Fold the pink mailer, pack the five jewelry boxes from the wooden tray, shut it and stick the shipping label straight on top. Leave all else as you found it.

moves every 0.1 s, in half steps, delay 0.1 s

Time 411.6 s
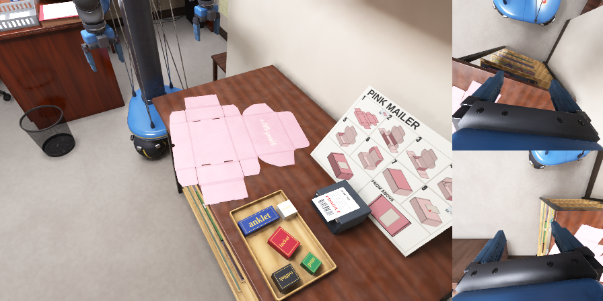C550 R395646476500600500578500563094e374613549 L483653551500600500578500562094e458615624

hold
B500499501
B501496503
B502492506
B503488509
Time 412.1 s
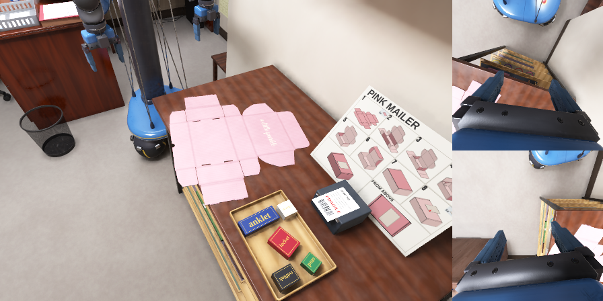C550 R396646475500600500577500563094e374613547 L483653551500600500578500563094e457615623

B503483512
B504479515
B506476517
B507472520
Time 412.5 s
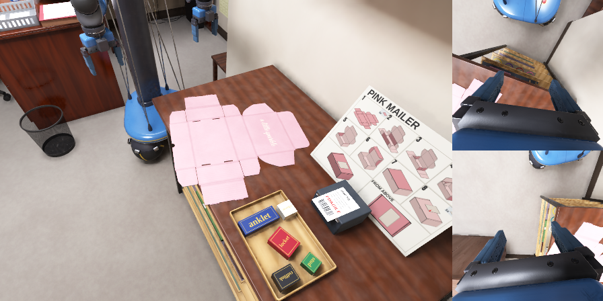C550 R396646467500600500574500567094e372613539 L480653547500600500575500566094e451615619

B507468523
B508465526
B509462529
B510458531
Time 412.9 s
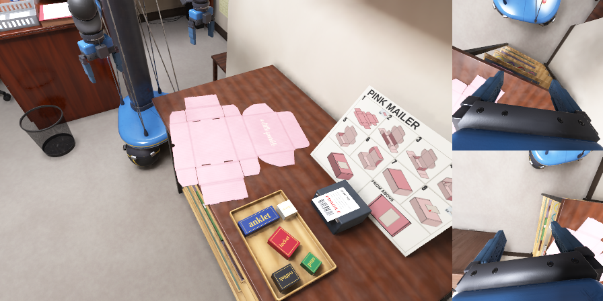C550 R400646456500600500569500572094e369613525 L477653542500600500569500572094e442615611

B511455533
B512452535
B512449538
B513447540
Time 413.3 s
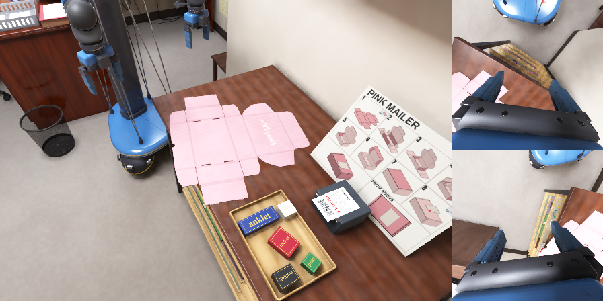C550 R405646439500600500561500580094e368613505 L472653533500600500561500579094e431615598

B514444541
B515442543
B515440545
B516438546
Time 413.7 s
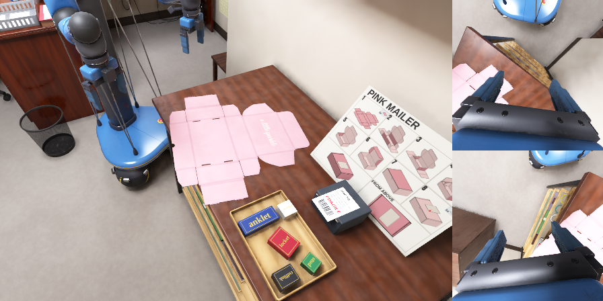C550 R414646421500600500550500587094e369613481 L468653523500600500550500587094e419615582

B516436547
B516435548
B517433549
B517432550
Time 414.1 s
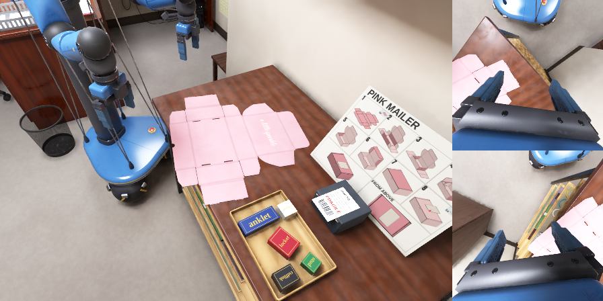C550 R427646401500600500536500593094e373613454 L466653510500600500537500593094e408615561

B518432551
B518432551
B518431551
B517430551
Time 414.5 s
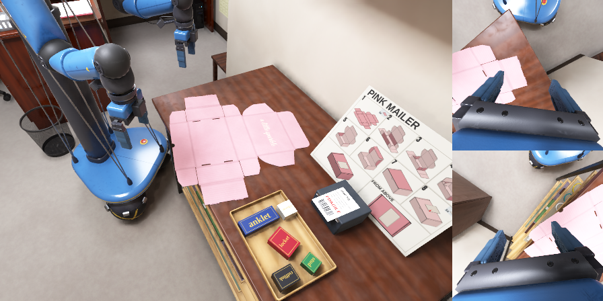C550 R444646383500600500521500598094e382613427 L465653497500600500522500598094e400615538

B518431551
B518432551
B517432550
B517433549
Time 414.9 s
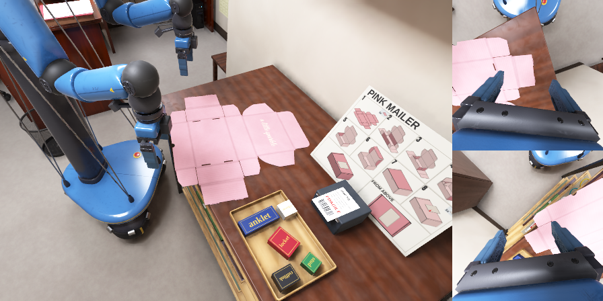C550 R464646368500600500505500600094e396613402 L466653484500600500506500600094e396615514

B517435549
B516436548
B516437547
B516439545
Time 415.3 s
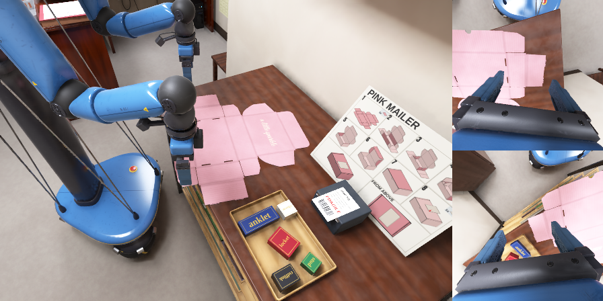C550 R484646357500600500491500600094e412613380 L469653472500600500491500600094e395615491

B515441544
B513443542
B513445540
B513448538
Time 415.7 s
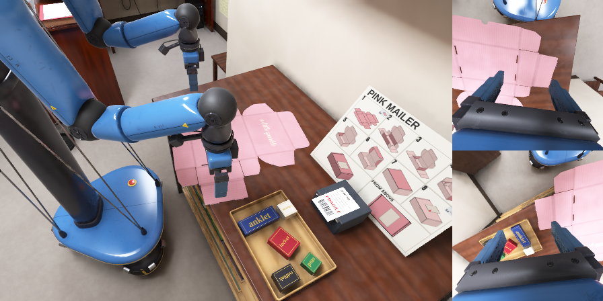C550 R503646349500600500478500597094e428613363 L474653461500600500478500598094e397615471

B512451536
B511454534
B510457532
B509460530
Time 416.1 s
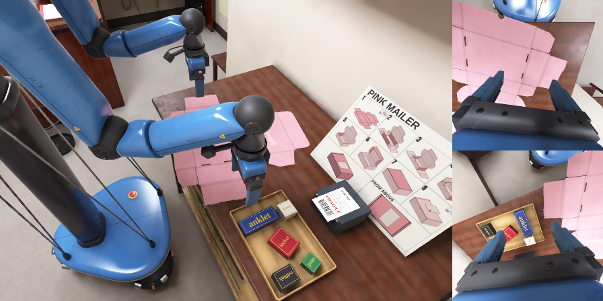C550 R520646345500600500467500595094e444613351 L478653453500600500468500595094e401615455

B508464527
B508467524
B507471521
B506475519
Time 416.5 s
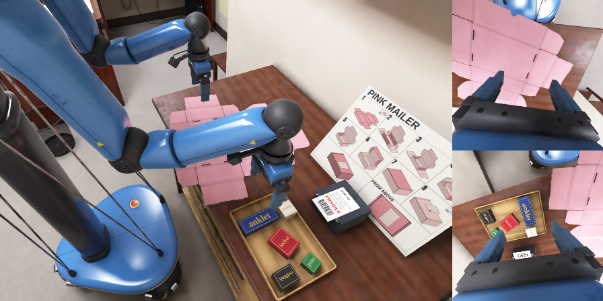C550 R531646343500600500460500592094e455613343 L482653448500600500461500592094e405615444

B505479516
B504482513
B503486510
B502490507
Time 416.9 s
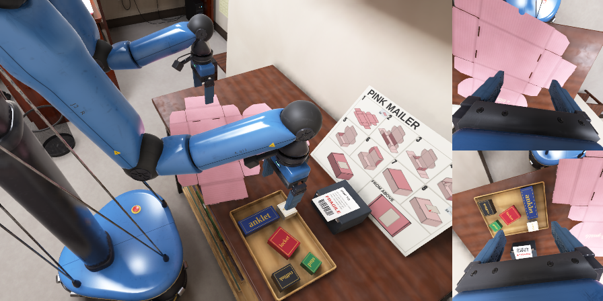C550 R538646343500600500456500590094e462613339 L484653445500600500457500590094e408615438

B501494504
hold
hold
hold
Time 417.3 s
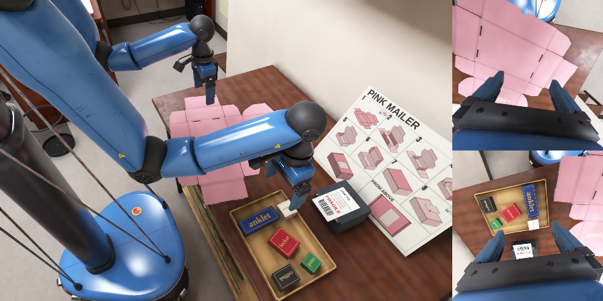C550 R539646343500600500456500590094e463613339 L485653445500600500456500590094e408615436

R499506501e500506500 L499506501e500506500
R500522500e500522500 L500522500e500522500
R501536499e500536500 L501536499e500536500
R501540499e500542500 L501540499e500542500
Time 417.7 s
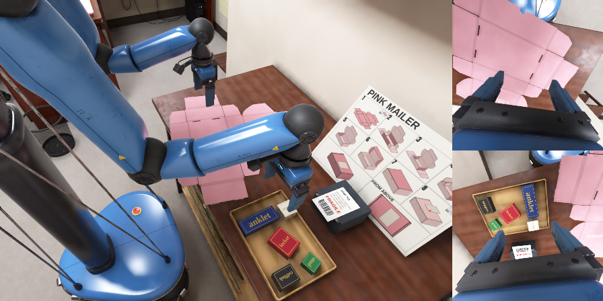C550 R539651343500600500456500590094e463617339 L485658445500600500456500590094e408619437

R500532500e500536500 L500532500e500536500
R499518501e500522500 L499518501e500522500
hold
hold
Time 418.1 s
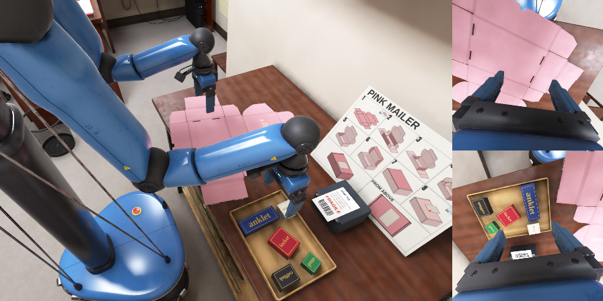C550 R539655343500600500456500590094e463622339 L485663445500600500456500590094e408624437

hold
hold
R493502505500500500496 L504502501500500500496
R454514531501506496500 L518508513500506494500
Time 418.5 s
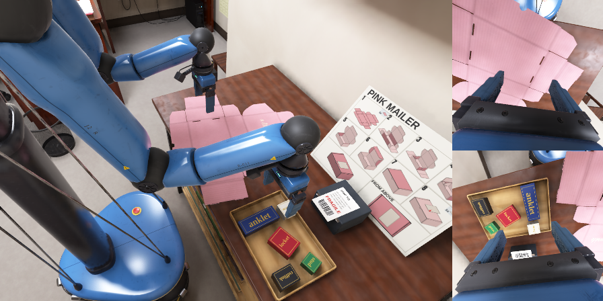C550 R538655343500600500456500590094e463622339 L485663445500600500456500590094e408624437

R411526558502510491500 L534514528501512487500
R389530567503512497500 L540516533500512484506
R386532568504512504500 L542516534500512484500
R388532569505512507500 L543516533500512484500
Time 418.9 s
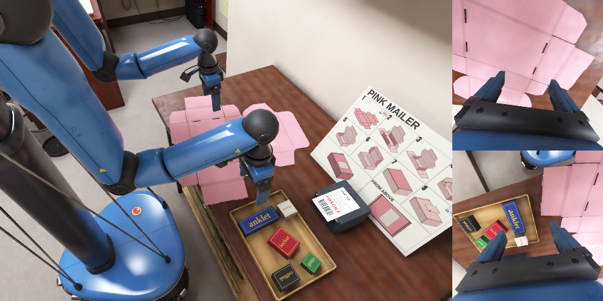C550 R517662357502600502464499593090e441627339 L493666452510600500465504594090e411624438

R389532570503514505500 L546516533503512484500
R391534569503514503500 L544518531503512484500
R392534567503512503500 L542518532503512484500
R398530564504512504500 L539516529505510486500
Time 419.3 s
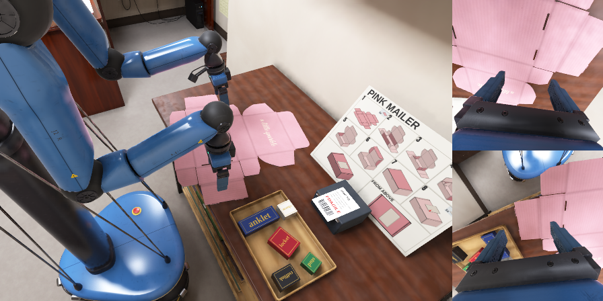C550 R493669372500600503473497596090e424626332 L503670459521598500474506596090e414622441

R411524555504512504500 L534512528505508488500
R440516538 L524508518502506491500
R467510522503504503500 L515504508501504496500
R486504509 L507502504
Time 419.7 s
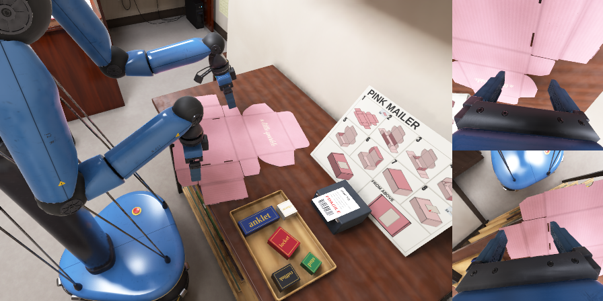C550 R479673381499600505479495598090e420625325 L509673463527596501479505598090e416622442

hold
hold
hold
hold
R498538514500498500500 L492540512500498497500
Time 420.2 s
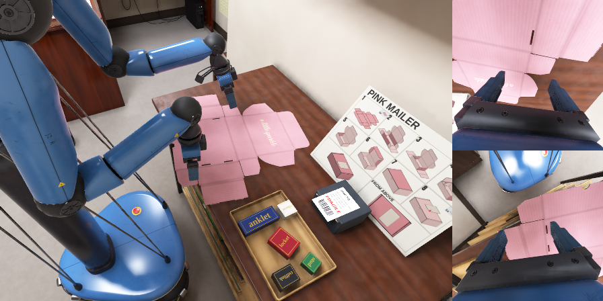C550 R478673381498600505479495598090e420625325 L509673463527596501480505598090e416622442

R496576526 L487578523
R495584527499498499500 L487586526500498500500
R496572523501498499500 L490574523500498500500
R498550511501498499500 L492552515
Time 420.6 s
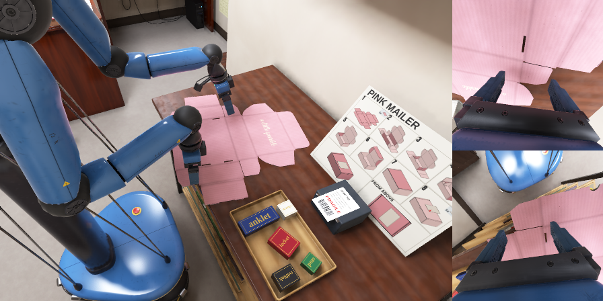C550 R478688386499600504478495597090e423626326 L507688468528596501478505597090e415622443

R499528501 L496530504
hold
R499504499
hold
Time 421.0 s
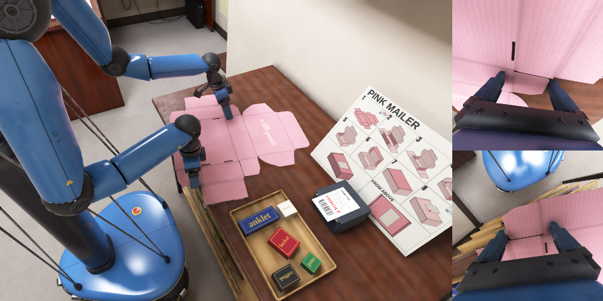C550 R477693387499600505477495597090e423626326 L507693469528596502478504597090e416622444

L499508499
hold
hold
R501500501 L499504499
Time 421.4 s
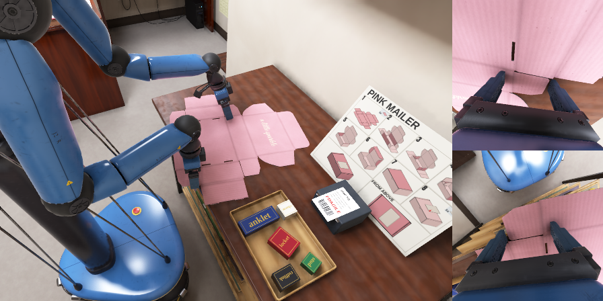C550 R477693387499600505477495597090e423626326 L507693469528596502478504597090e416622444

R507500504500498503500 L497502503497498500500
R521500513500492503500 L490502518497490500500
R534500522500484500500 L482502535497484500500
R544504529501478499500 L481502542499480499500
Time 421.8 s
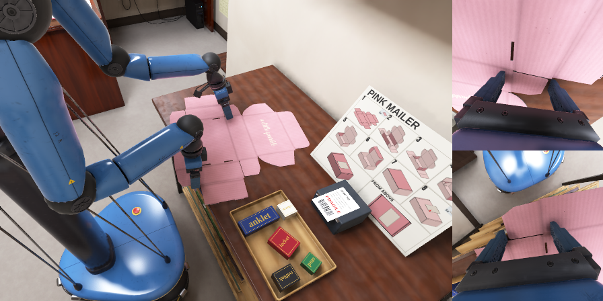C550 R480693388498600505474495596090e426626330 L505693471528596503473505596090e415622444

R544504529500478500500 L480502544500480500500
R546506533501478499500 L480502541499480501500
R544504531504480498500 L484502536499482501500
R530504521503486500500 L491502522500488500500
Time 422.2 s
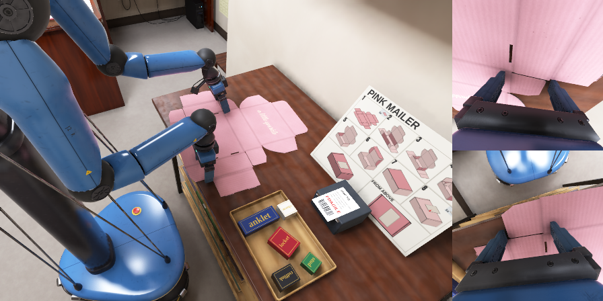C550 R489693394498600503460496591090e434627338 L501692481528596506459506591090e413622446

R513498509 L498498509
R516468509 L500472503500500503500
R529440515 L503446503496500507500
R568448531 L510444506486502528500
